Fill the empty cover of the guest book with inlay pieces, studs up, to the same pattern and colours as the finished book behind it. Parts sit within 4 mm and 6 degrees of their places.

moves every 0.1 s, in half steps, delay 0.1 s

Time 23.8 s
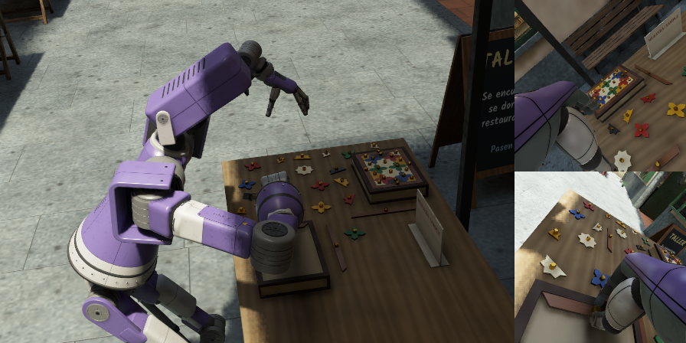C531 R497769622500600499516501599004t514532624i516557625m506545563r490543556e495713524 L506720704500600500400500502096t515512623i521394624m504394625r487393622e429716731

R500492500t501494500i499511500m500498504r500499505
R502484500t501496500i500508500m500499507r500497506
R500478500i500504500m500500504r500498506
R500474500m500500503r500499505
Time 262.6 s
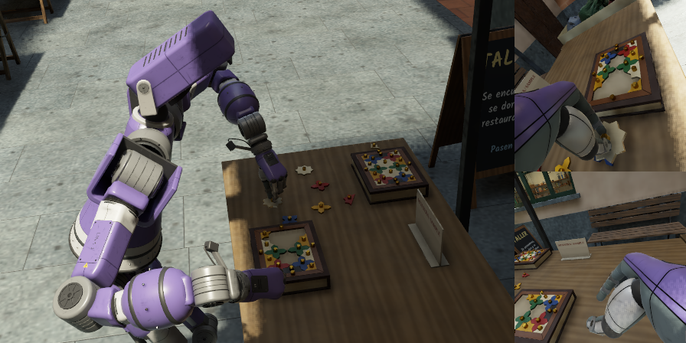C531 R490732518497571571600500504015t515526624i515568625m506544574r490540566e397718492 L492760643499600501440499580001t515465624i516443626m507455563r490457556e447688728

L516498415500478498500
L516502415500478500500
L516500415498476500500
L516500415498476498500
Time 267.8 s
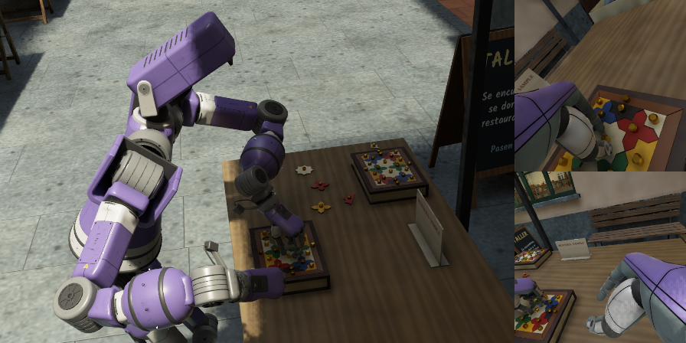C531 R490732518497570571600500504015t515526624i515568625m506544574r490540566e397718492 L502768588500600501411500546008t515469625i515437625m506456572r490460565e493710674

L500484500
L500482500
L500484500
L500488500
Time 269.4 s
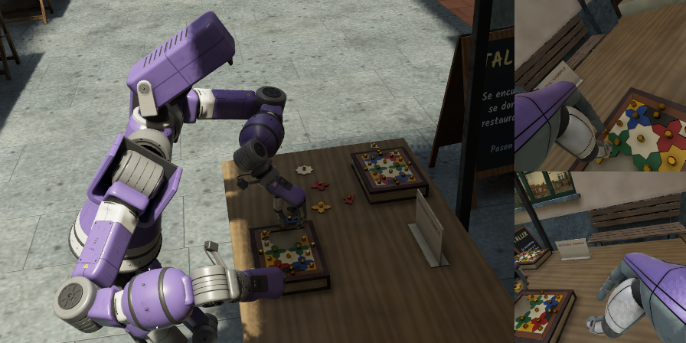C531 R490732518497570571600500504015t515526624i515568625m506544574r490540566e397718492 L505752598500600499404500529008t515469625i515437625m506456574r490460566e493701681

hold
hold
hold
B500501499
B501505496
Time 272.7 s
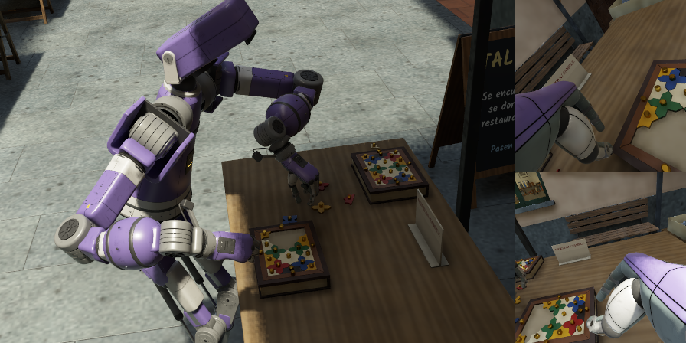C531 R478732550516570569598500478015t515526624i515568625m506544574r490540566e380718549 L516753627500600500412500547011t515472625i515435625m506456574r490460566e523702709

L539512574500478500500e486494570
L543504581500478500500e483484577
L545498583500478500500
L545496581502480500500
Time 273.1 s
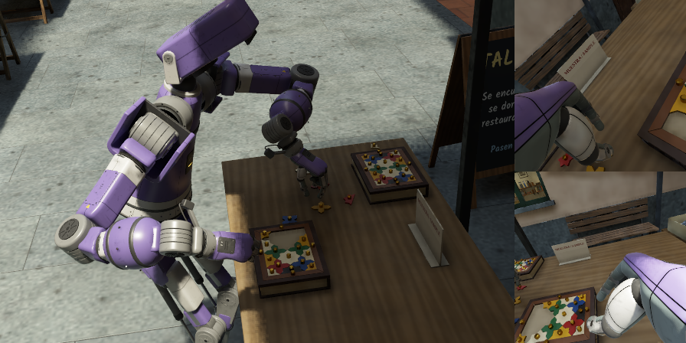C531 R478732550516570569598500478015t515526624i515568625m506544574r490540566e380718549 L523756642500600499406500533013t515473625i515434625m506456574r490460566e520702724

L543496581502480500500
L543500581500478500500
L543502583500478500500e464480564
L545500583500478500500e463476560
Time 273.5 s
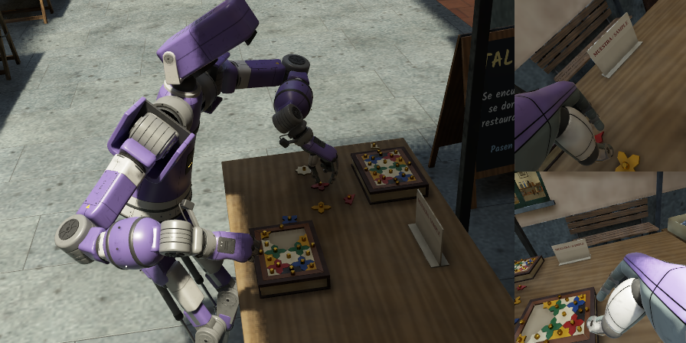C531 R478732550516570569598500478015t515526624i515568625m506544574r490540566e380718549 L533755659500600500402500518013t515473625i515434625m506456574r490460566e513699740

L545500583500478500500
L543500581502478500500
L543500583502476500500
L545498581500476500500
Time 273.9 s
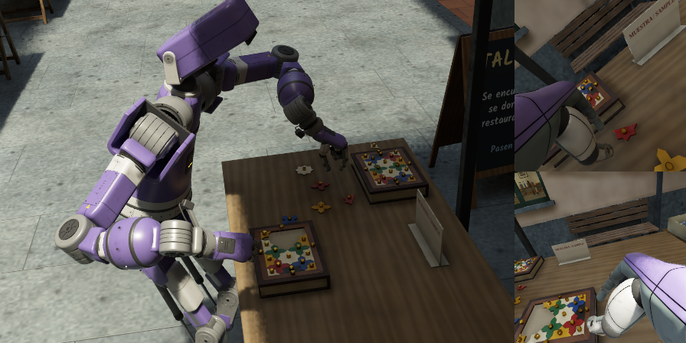C531 R478732550516570569598500478015t515526624i515568625m506544574r490540566e380718549 L542756677500600500400500501013t515473625i515434625m506456574r490460566e505695752

L545500583500476500500
L545500583500476500500
L544502585500476500500e471484526
L543502581500478500500e476484521
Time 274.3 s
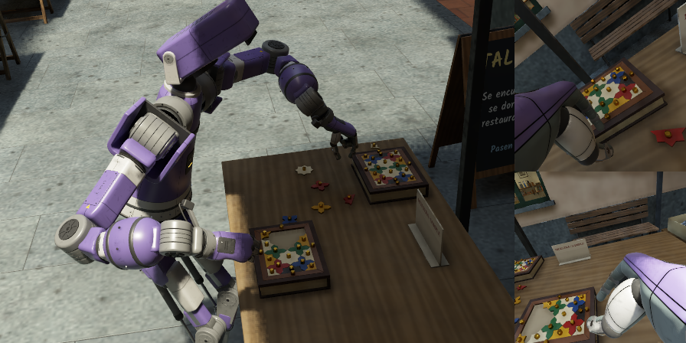C531 R478732550516570569598500478015t515526624i515568625m506544574r490540566e380718549 L552755695499600500401499484013t515473625i515434625m506456574r490460566e497693759

L545500583502478498500
L543500581502478500500
L543500581500476500500
L543502583500476500500
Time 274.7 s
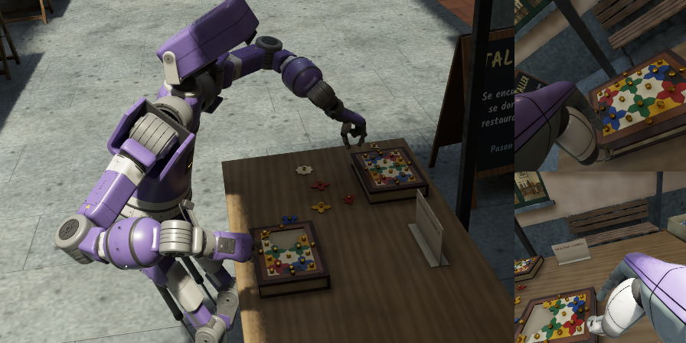C531 R478732550516570569598500478015t515526624i515568625m506544574r490540566e380718549 L561756712500600500405500468013t515473625i515434625m506456574r490460566e492691763

L543510583500478498500
L542518579502478498500
L542526577502478500500
L540532576500478500500
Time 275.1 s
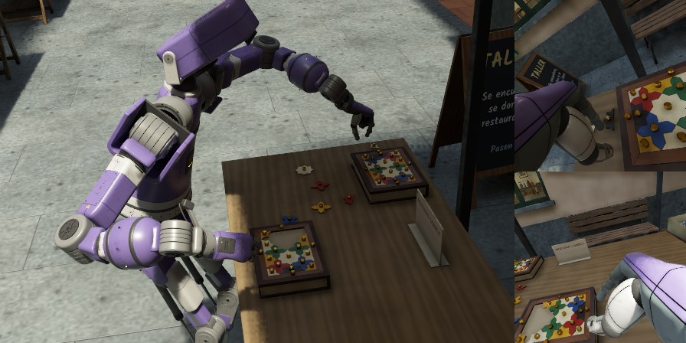C531 R478732550516570569598500478015t515526624i515568625m506544574r490540566e380718549 L570758730500600500412500452013t515473625i515434625m506456574r490460566e491691764

L540534578500478498500e514504489
L537534574502480498500
L533532561502482500500
L524536546500486500500
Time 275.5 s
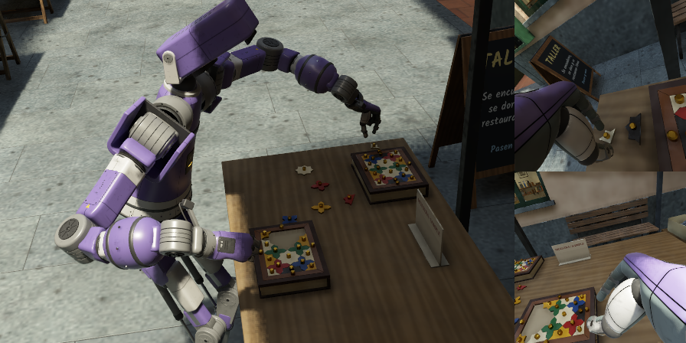C531 R478732550516571569598500478015t515526624i515568625m506544574r490540566e380718549 L579764746500600499421500439013t515473625i515434625m506456574r490460566e494692762

L518532531500490498500
L512526520
L506514509502498500500
L501504504
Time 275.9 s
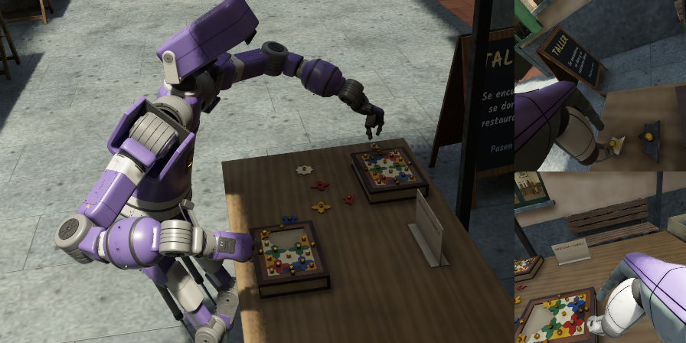C531 R478732550516571569598500478015t515526624i515568625m506544574r490540566e380718549 L583771753500600499426499433013t515473625i515434625m506456574r490460566e497695759

hold
hold
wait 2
L500506500
L500514500
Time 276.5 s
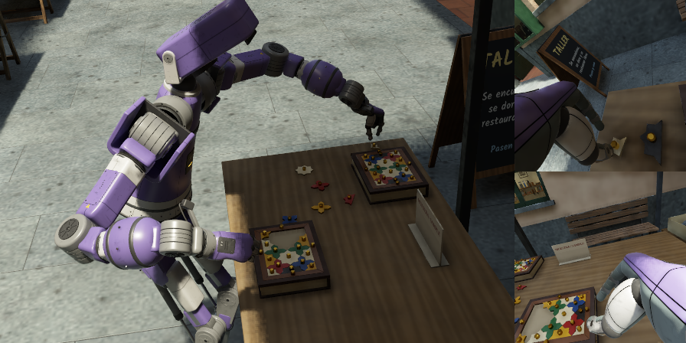C531 R478732550516570569598500478015t515526624i515568625m506544574r490540566e380718549 L583772754500600500426500433013t515473625i515434625m506456574r490460566e497695759

L500522498
L500526498
L500526498
L500524500
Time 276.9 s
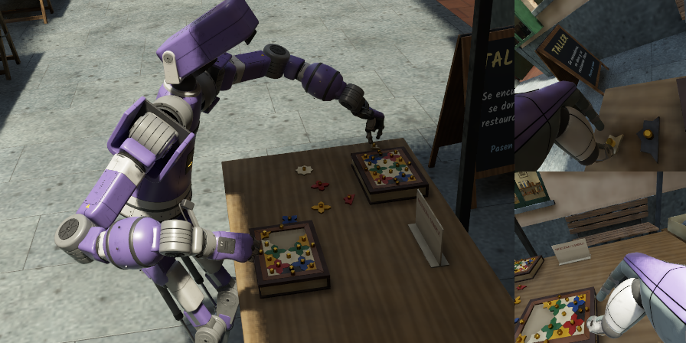C531 R478732550516570569598500478015t515526624i515568625m506544574r490540566e380718549 L583776754500600500426500433013t515473625i515434625m506456574r490460566e498697758

L500518500
L500512500
L500506500
hold
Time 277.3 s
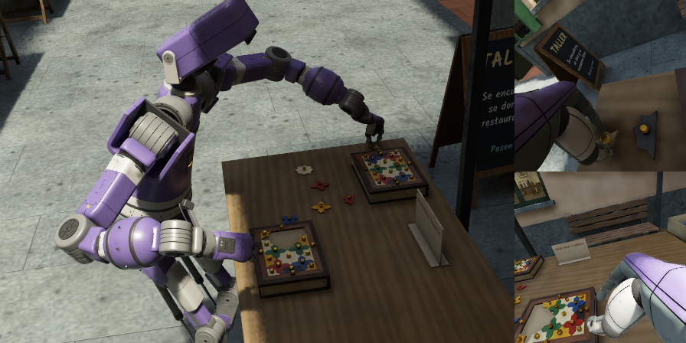C531 R478732550516570569598500478015t515526624i515568625m506544574r490540566e380718549 L583780754500600500426500433013t515473625i515434625m506456574r490460566e499699757

hold
hold
Lt500493499i500504500
hold
Lt500494500i500504500
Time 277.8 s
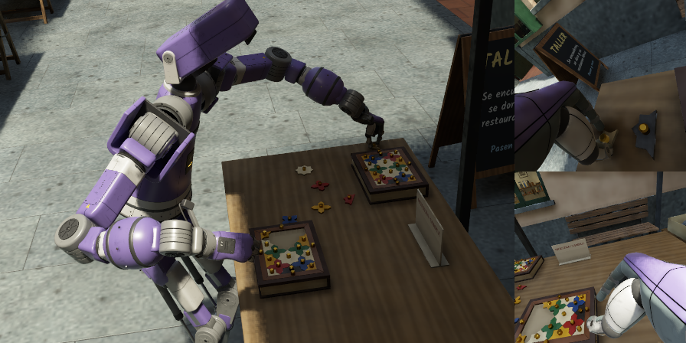C531 R478732550516570569598500478015t515526624i515568625m506544574r490540566e380718549 L583780754500600500426500433009t515470624i516436625m506456574r490460566e499699757

Lt500496500i500504500
Lt500497500i500504500
Lt500498500i500503500
Lt501496499i501504499m500500499r500500499
Lt501492497i501508497m500500497r500500497
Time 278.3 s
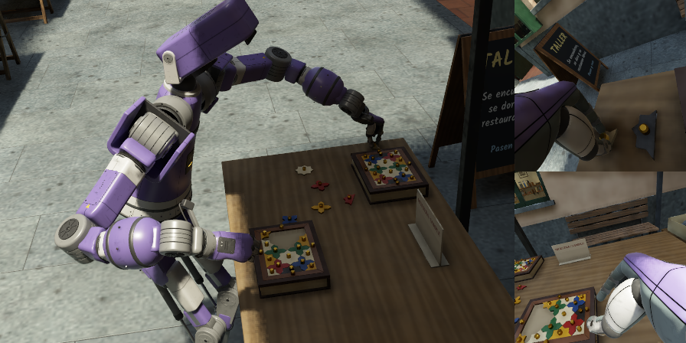C531 R478732550516570569598500478015t515526624i515568625m506544574r490540566e380718549 L583780754500600500426500433004t515467625i515439626m506456574r490460566e499699757

hold
Li501508497m500500497r500500497
Lm500500497r500500497
Lt501492498i501507498r500500498
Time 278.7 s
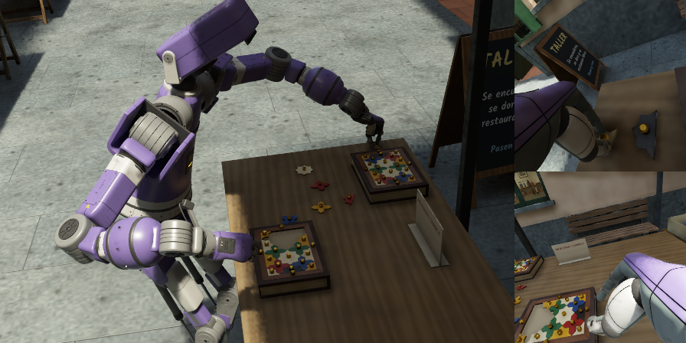C531 R478732550516570569598500478015t515526624i515568625m506544574r490540566e380718549 L583780754500600500426500433004t515467624i516440625m506456571r490460563e499699757

Lt501497499i501502499m500501501r500500501
Lt501502500i500497500m500501503r500500504
Lt500504500i499496500m500501504r500500505
Lt500505500i499495500m500500502
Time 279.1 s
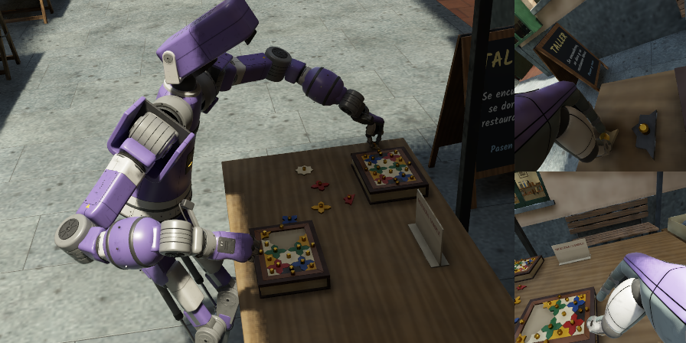C531 R478732550516570569598500478015t515526624i515568625m506544574r490540566e380718549 L583780754500600500426500433005t515467624i516439625m506457572r490460564e499699757

Lt500503500i499497500m500500502
L500498500i500499500
hold
L500498500
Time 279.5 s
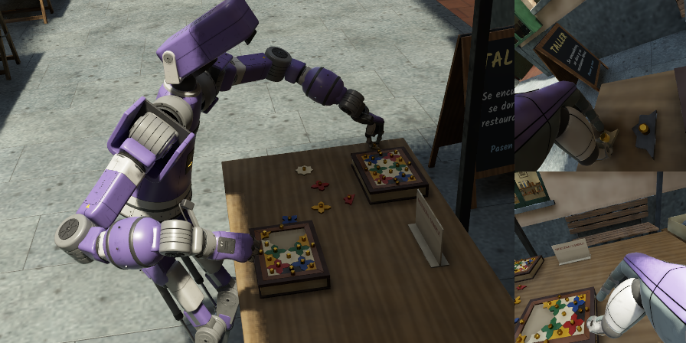C531 R478732550516570569598500478015t515526624i515568625m506544574r490540566e380718549 L583780754500600500426500433010t515471624i515435625m507457574r490460566e499699757

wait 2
Lt500495500i500504500
hold
Li500504500
Lt500496500i501505500
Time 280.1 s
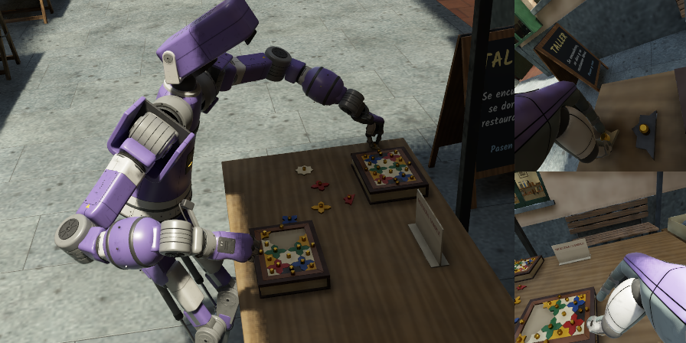C531 R478732550516570569598500478015t515526624i515568625m506544574r490540566e380718549 L583780754500600500426500433005t515467624i515438625m507457575r490460566e499699757

Lt500497500
Lt500497500i501505500
Lt500499499i500502499
Lt501494498i501506498m500500498r500500498
Lt501492497i501508497m500500497r500500497
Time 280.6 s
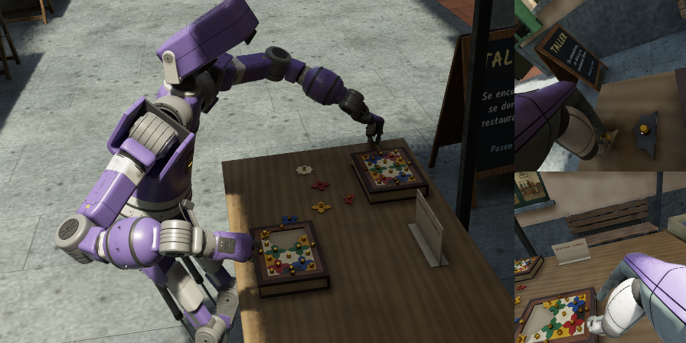C531 R478732550516570569598500478015t515526624i515568625m506544574r490540566e380718549 L583779754500600500426500433002t515466624i516441626m507457575r490460566e499699757

hold
Lm500500497r500500497
Lm500500497r500500497
Lt500495499i501505499m500500497
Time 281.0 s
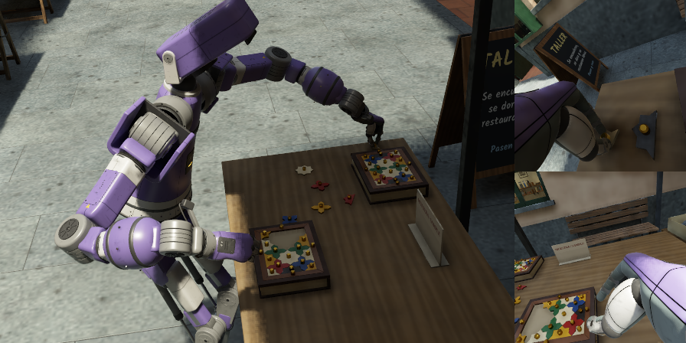C531 R478732550516570569598500478015t515526624i515568625m506544574r490540566e380718549 L583780754500600500426500433000t515465624i516442625m507457572r490460563e499699757

Lt500497500i500503499m500500497r500500497
Lm500500497r500499498
Lr500499499
Lt500496499m500499500
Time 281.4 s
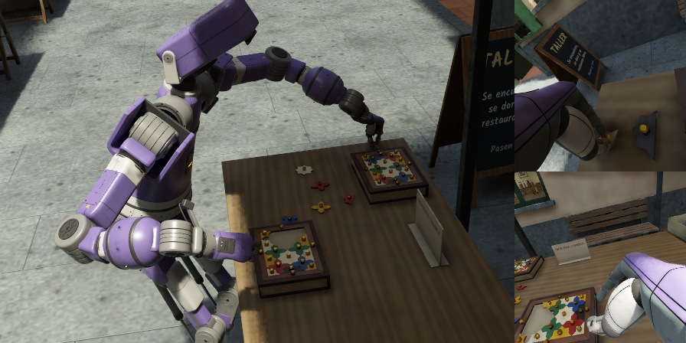C531 R478732550516570569598500478015t515526624i515568625m506544574r490540566e380718549 L583780754500600500426500433001t515465624i516442625m507456567r490459559e499699757

L500502500
hold
hold
L500502500
L500504500
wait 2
Lt501495499i501505499
Lt501494498m500500499
L500504500t501493498i501506498m500500498r500499499
Li501507498m500500497r500499498
Lt501492497m500500497
Li501507498r500499498
L500496500m500500498r500499498
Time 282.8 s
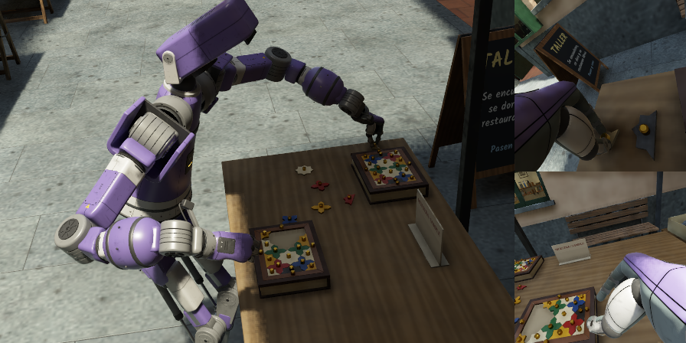C531 R478732550516570569598500478015t515526624i515568625m506544574r490540566e380718549 L583780754500600500426500433001t515465624i516442625m507455565r490458558e499699757

L500480500
L499456496500502500500
L494434491500508500500t501495499i501505498
L488426482500516500500t500497500i500503499m500500502r500501502
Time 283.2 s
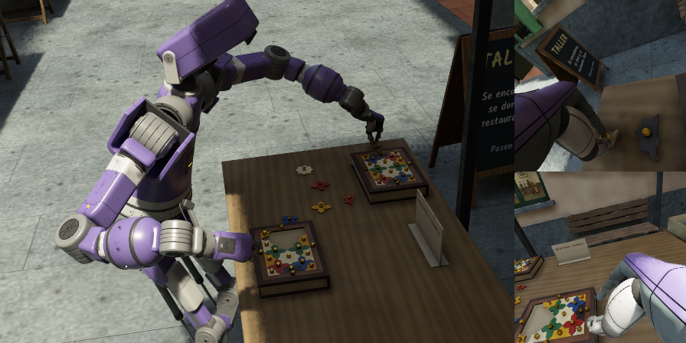C531 R478732550516570569598500478015t515526624i515568625m506544574r490540566e380718549 L583775753500600500425500433001t515465624i516442625m507455563r490457556e498697758

L484428471500526500500m500501503r500501503
L479440457498532500500t500496499r500501503
L473462448498534500500t501494498i501505498
L468478443500534500500i501506498
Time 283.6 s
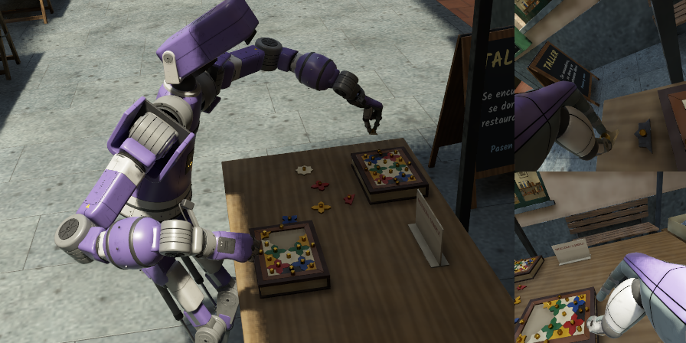C531 R478732550516570569598500478015t515526624i515568625m506544574r490540566e380718549 L579761747500600500415500447001t515465624i516442625m507456566r490458559e491692764

L467492439500534500500t500493498i501507498m500499499r500500499
L467496437500534502500i501508498m500499498r500500498
L469498437498534502500
L469496437498534500500t501495499i501505499
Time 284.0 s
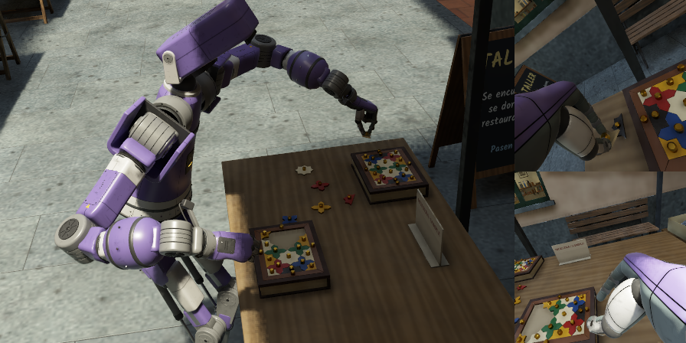C531 R478732550516570569598500478015t515526624i515568625m506544574r490540566e380718549 L573758735500600501405501470001t515465624i516442625m507456565r490458558e487690767

L465496436500534500500t501496499i501504499
L465498438500534500500t501497499i501503499m499500502r500500501
L467498437498534500500m499501503r500500502
L467498437498534502500i500503499e502492500
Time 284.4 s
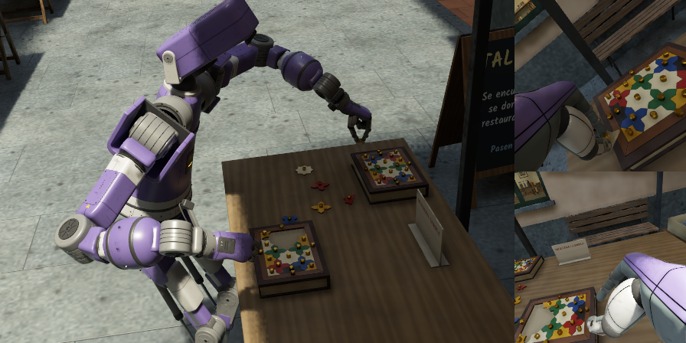C531 R478732550516570569598500478015t515526624i515568625m506544574r490540566e380718549 L566757721501600501400501494002t515465624i516442626m507455564r490458557e485689768

L469498439500532502500r500501502
L472498440500534500500
L471500445498534500500
L471498449498534500500
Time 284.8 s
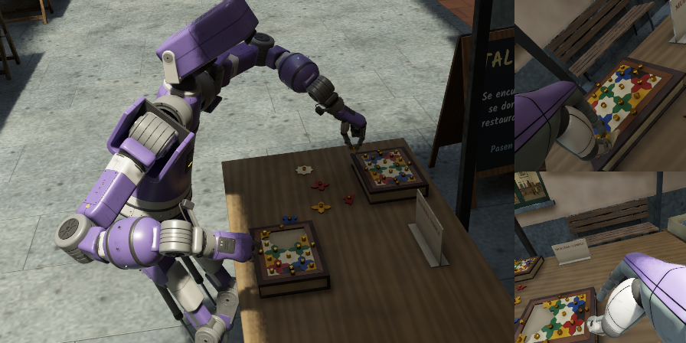C531 R478732550516570569598500478015t515526624i515568625m506544574r490540566e380718549 L559757708500600501402500519001t515465624i516442626m506456567r490459560e486689767

L474500450500534500500
L474500450500534500500
L474500450500532500500
L474500450500532500500
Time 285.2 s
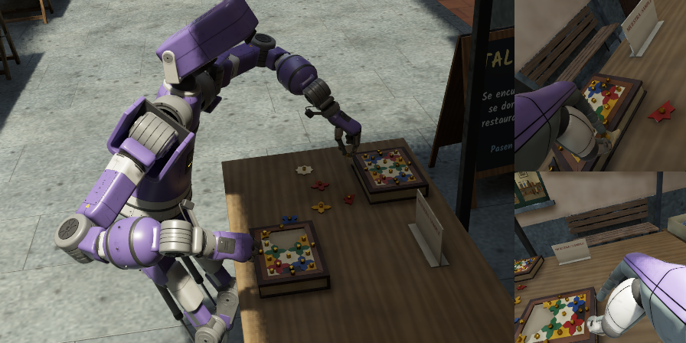C531 R478732550516570569598500478015t515526624i515568625m506544574r490540566e380718549 L553756697501600500410500543001t515465624i516442626m506456567r490459560e487689767

L476500452500532502500
L474500450498534502500
L476500452498534500500
L474500450500534500500
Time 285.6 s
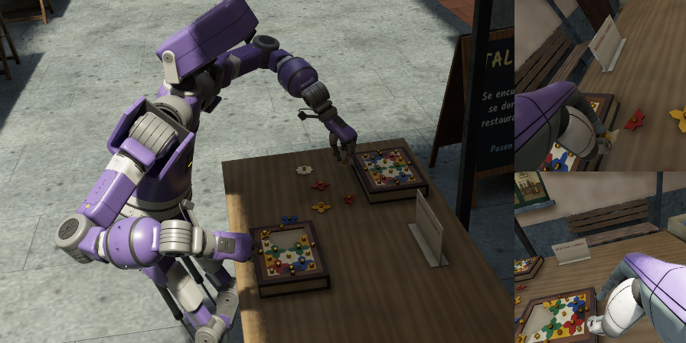C531 R478732550516570569598500478015t515526624i515568625m506544574r490540566e380718549 L548756687500600500422500563001t515465624i516442626m506456567r490459560e490690764

L472500451500534500500e523498483
L474500450500534500500
L474498450500534500500
L473500448500534502500
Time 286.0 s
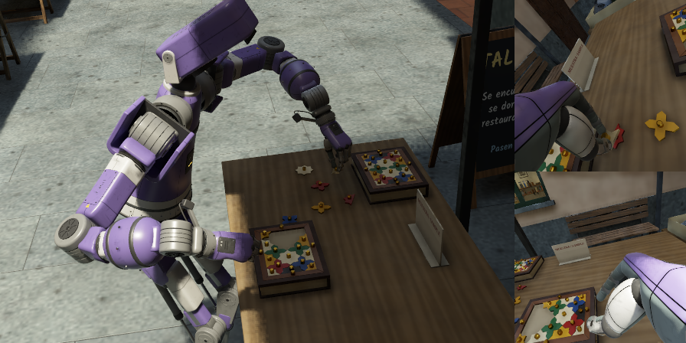C531 R478732550516571569598500478015t515526624i515568625m506544574r490540566e380718549 L542756676501600500441500580001t515465624i516442626m506456567r490459560e495691761

L476500450498532500500
L476500450498532500500
L472500451500534500500
L471500449500534500500
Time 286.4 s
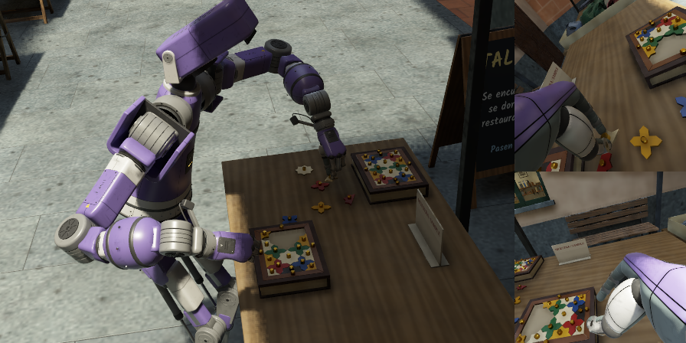C531 R478732550516571569598500478015t515526624i515568625m506544574r490540566e380718549 L537756666500600500462500592001t515465624i516442626m506456567r490459560e501692756

L471500447500534500500e535500462
L473500448500532502500
L473500448500534500500
L471500447498534500500
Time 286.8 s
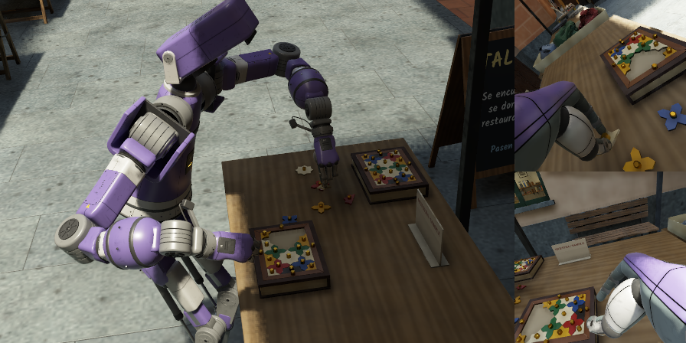C531 R478732550516571569598500478015t515526624i515568625m506544574r490540566e380718549 L530756654500600500486500599001t515465624i516442626m506456567r490459560e508693748

L470502443500534500500
L469502437500534500500
L467502435500532500500
L464502434500532500500e531506433
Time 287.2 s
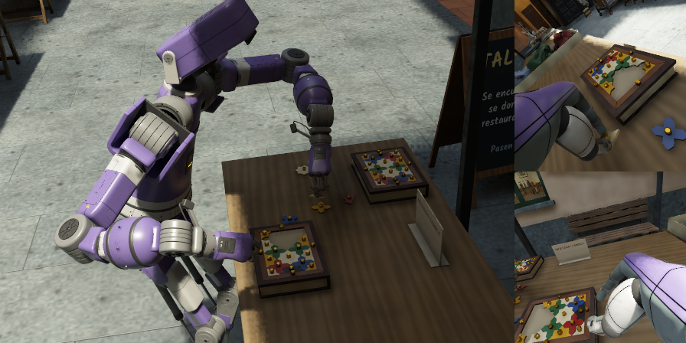C531 R478732550516571569598500478015t515526624i515568625m506544574r490540566e380718549 L524757642500600500512500599001t515465624i516442626m506456567r490459560e515695737

L465502436500534500500e529506429
L467504435500534500500e524510428
L465508436500532500500e520514427
L471516445498526500500t500496499i501504499m500500501e513516434
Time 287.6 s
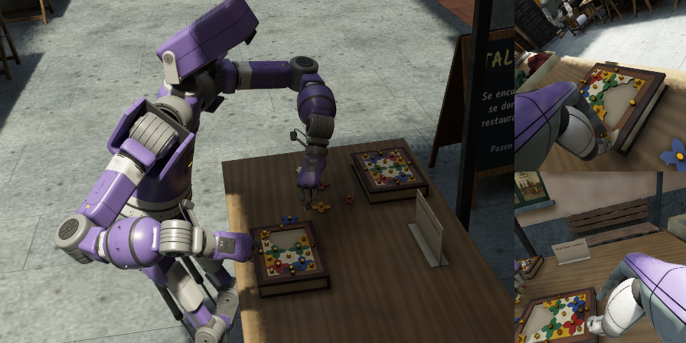C531 R478732550516571569598500478015t515526624i515568625m506544574r490540566e380718549 L517757628500600500536500593001t515465624i516442626m506456567r490459560e521697722

L477532458498520500500t500495498i501505498
L487540476500510500500t500494498i501506498m500499499r500499499
L491538487500504500500t501493498i501507498m500499498r500499498
L497524495t501494498i501506498
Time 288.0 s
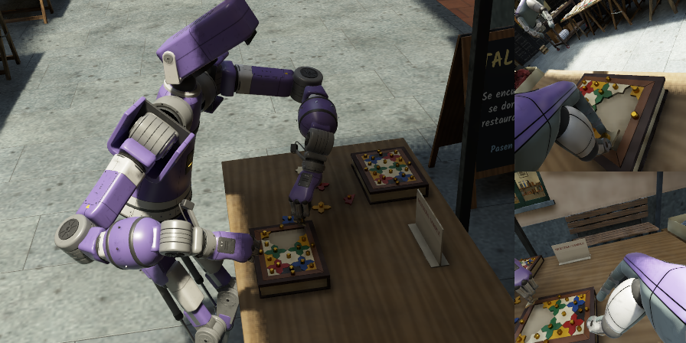C531 R478732550516571569598500478015t515526624i515568625m506544574r490540566e380718549 L512763619500600500549500587001t515465624i516442625m506456567r490459560e523701711

Lt500497499i500503499
Lm500500501r500500501
hold
Lm500501502r500501502
